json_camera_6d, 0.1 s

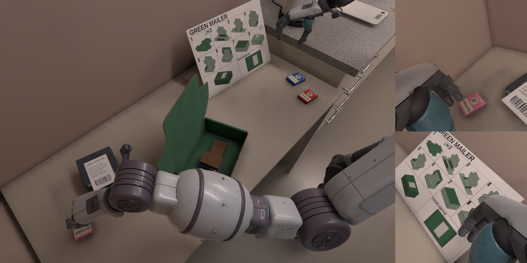R 406 -410 1109, -6 56 82, -91 -37 18, 67, tips 21 14 153, 30 102 155, 5 102 155. L -256 216 695, -5 41 91, 94 -28 18, 90, tips 21 -3 153, 30 -113 155, 6 -113 154. Base. Camera 1628, 0 -59 -81
{"right": {"position": [0.406, -0.410, 1.109], "rotation": [-0.412, 0.737, -0.535, -0.909, -0.374, 0.184], "gripper": 0.067, "thumb": [0.021, 0.014, 0.153], "index": [0.030, 0.102, 0.155], "middle": [0.005, 0.102, 0.155]}, "left": {"position": [-0.256, 0.216, 0.695], "rotation": [-0.329, -0.866, 0.376, 0.943, -0.278, 0.184], "gripper": 0.090, "thumb": [0.021, -0.003, 0.153], "index": [0.030, -0.113, 0.155], "middle": [0.006, -0.113, 0.154]}, "base": [0.000, 0.000, 0.000]}

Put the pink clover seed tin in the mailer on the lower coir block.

{"right": {"position": [0.406, -0.410, 1.109], "rotation": [-0.411, 0.737, -0.537, -0.909, -0.374, 0.184], "gripper": 0.067, "thumb": [0.021, 0.014, 0.153], "index": [0.030, 0.102, 0.155], "middle": [0.006, 0.102, 0.155]}, "left": {"position": [-0.311, 0.218, 0.694], "rotation": [-0.397, -0.844, 0.361, 0.914, -0.326, 0.244], "gripper": 0.090, "thumb": [0.021, -0.003, 0.153], "index": [0.030, -0.113, 0.155], "middle": [0.006, -0.113, 0.154]}, "base": [0.000, 0.000, 0.000]}
